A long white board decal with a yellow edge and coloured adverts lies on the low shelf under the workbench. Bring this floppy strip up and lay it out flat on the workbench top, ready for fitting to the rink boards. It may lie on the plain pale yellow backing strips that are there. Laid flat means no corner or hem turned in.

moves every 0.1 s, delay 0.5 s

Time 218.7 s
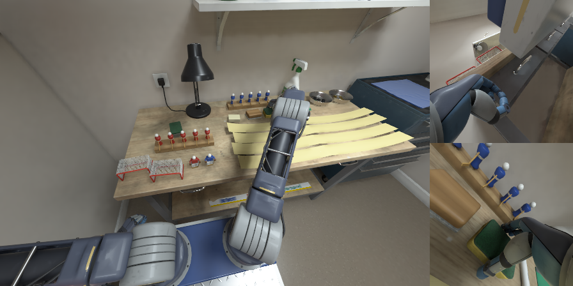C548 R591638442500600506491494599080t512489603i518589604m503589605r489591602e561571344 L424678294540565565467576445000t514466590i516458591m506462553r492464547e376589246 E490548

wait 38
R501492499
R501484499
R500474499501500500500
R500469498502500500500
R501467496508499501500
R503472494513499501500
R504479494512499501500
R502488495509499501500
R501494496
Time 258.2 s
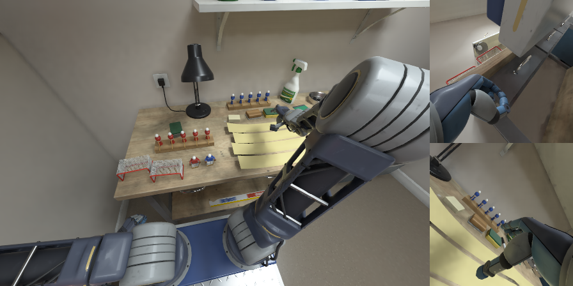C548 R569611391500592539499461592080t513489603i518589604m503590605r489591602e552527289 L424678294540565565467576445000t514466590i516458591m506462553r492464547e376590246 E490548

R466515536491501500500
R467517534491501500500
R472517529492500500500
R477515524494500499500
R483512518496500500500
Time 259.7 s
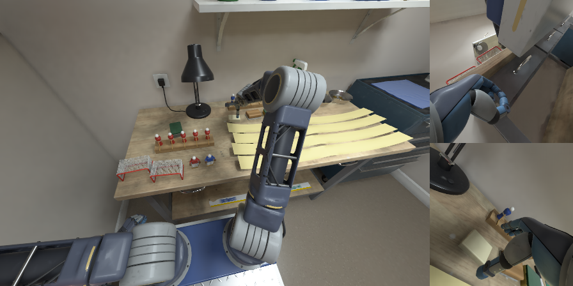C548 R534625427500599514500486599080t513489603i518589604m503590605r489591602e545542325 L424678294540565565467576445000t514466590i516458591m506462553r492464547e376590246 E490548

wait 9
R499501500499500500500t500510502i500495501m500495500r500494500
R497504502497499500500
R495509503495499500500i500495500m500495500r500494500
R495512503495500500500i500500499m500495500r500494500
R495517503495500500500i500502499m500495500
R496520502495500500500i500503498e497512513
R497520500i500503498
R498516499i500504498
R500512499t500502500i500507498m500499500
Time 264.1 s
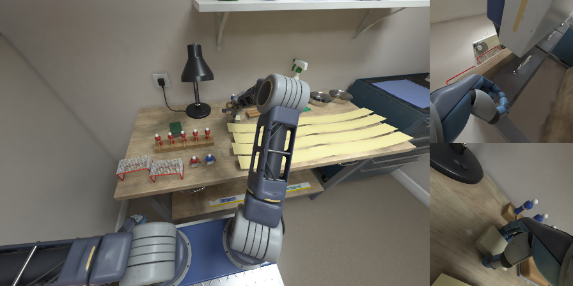C548 R530640428500600503499497600048t513505605i517566606m504566605r489566602e545550334 L424678294540565565467576445000t514466590i516458591m506462553r492464547e376589246 E490548

Ri500480494r500495499
R501495499t503537490i499476493m500487497r500495499
R501490499
R501484497
R501480495
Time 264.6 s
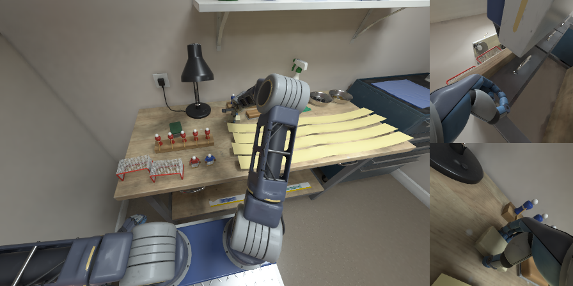C548 R530640428500600503499497600043t512507605i518563606m504563605r489564602e545550334 L424678294540565565467576445000t514466590i516458591m506462553r492464547e376589246 E490548

R501475491
R502474489
R502482492
hold
hold
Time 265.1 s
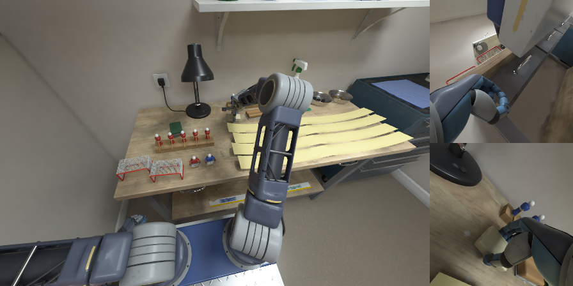C548 R531635428500600503499497600042t513508605i517562605m503562605r489562602e546547331 L424678294540565565467576445000t514466590i516458591m506462553r492464547e376589246 E490548

hold
R505494495502500500500
R511489491504500500500
R517484486506500500500
R522480481508500500500
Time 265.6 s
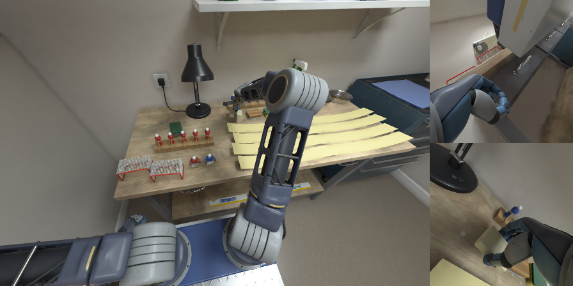C548 R531627425500600503499497600042t513508605i517562605m503562605r489562602e548544326 L424678294540565565467576445000t514466590i516458591m506462553r492464547e376589246 E490548

R529476474510500500500
R534474469512500501500
R536476466513500501500t501538489
R538481464512500500500
R538487463511500500500
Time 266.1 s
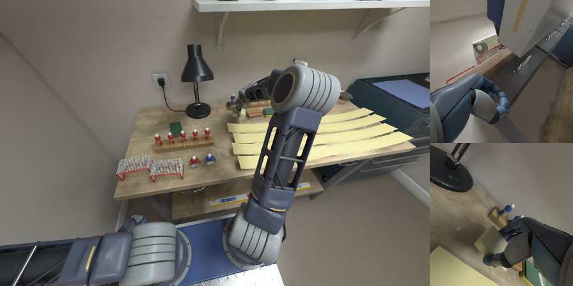C548 R538621420500599512499488599042t513508605i517562605m503562605r489562602e549538318 L424678294540565565467576445000t514466590i516458591m506462553r492464547e376589246 E490548

R539493462509500500500
R539496461506500500500
R539497461504499500500
R538498461503499501500
R538499460502500501500
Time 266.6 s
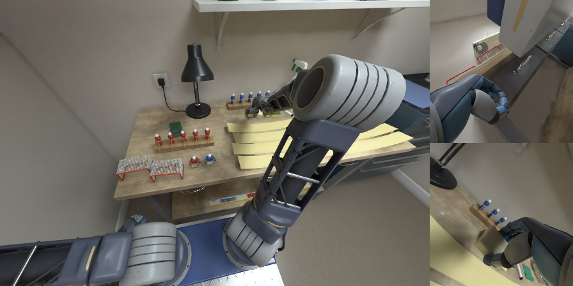C548 R557610403500594534499466594041t513508605i517562605m503562605r489562602e550528297 L424678294540565565467576445000t514466590i516458591m506462553r492464547e376589246 E490548

R538499460502500500500
R538499460502499500500
R537498460503499500500
R537499459503499500500
R537499458502499500500
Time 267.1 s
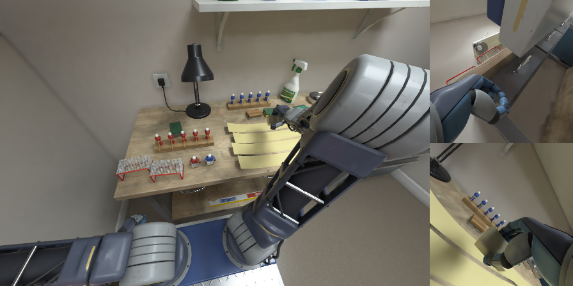C548 R578609382499591542498458591041t513508605i517562605m503562605r489562602e550526286 L424678294540565565467576445000t514466590i516458591m506462553r492464547e376589246 E490548

R537499458502500500500
R536499458503500500500e517504487
R535500458503499500500
R534502457501497500500
R532506458499496500500
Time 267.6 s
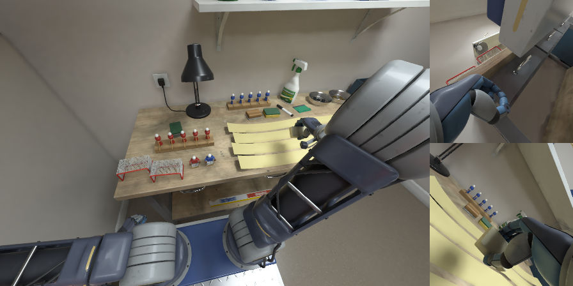C548 R598609361498589546497454589041t513508605i517562605m503562605r489562602e554526280 L424678294540565565467576445000t514466590i516458591m506462553r492464547e376589246 E490548

R530514460497495500500
R527522463496494500500t500537490m501488496
R522525468496494500500
R517523474497495500500
R512518482498496499500
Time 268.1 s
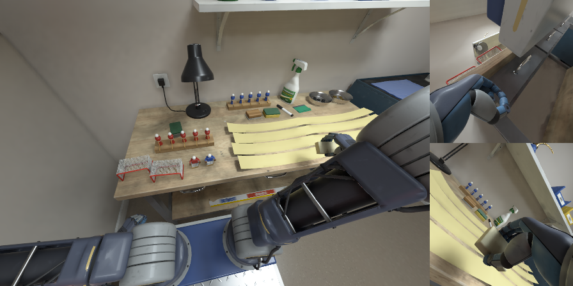C548 R616610339497588548494452587041t513508605i517562605m503562605r489562602e564529274 L424678294540565565467576445000t514466590i516458591m506462553r492464547e376589246 E490548

R508513487498497499500
R504507492
R502502497
Rt503538490i500478493
hold
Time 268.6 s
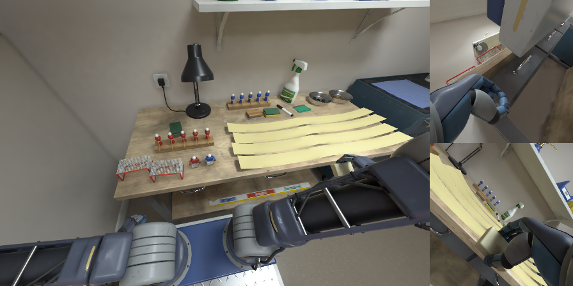C548 R627622323493590542485457589042t511507605i517562605m503562605r489563602e578537271 L424678294540565565467576445000t514466590i516458591m506462553r492464547e376589246 E490548

hold
hold
R499499500
hold
hold
hold
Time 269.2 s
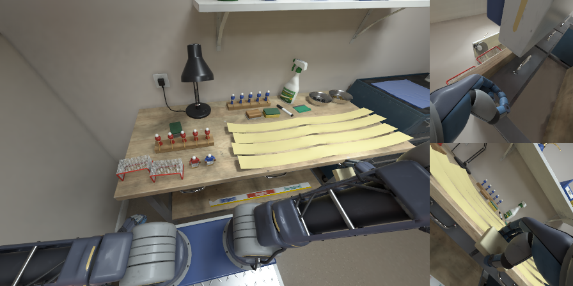C548 R628624321493591541484458589042t511508605i517562605m503562605r489562602e580538270 L424678294540565565467576445000t514466590i516458591m506462553r492464547e376589246 E490548

R500500499 L500500499
R500502499 L500503499
R500506499e501507497 L500506499e500507499
R500509500e500512497 L500509500e501509499
R501512499e499515499 L500512500e501512500
R501515499e500516501 L500515499e500515500
R500518499t504538490r500497500e501519501 L500518499e500519500
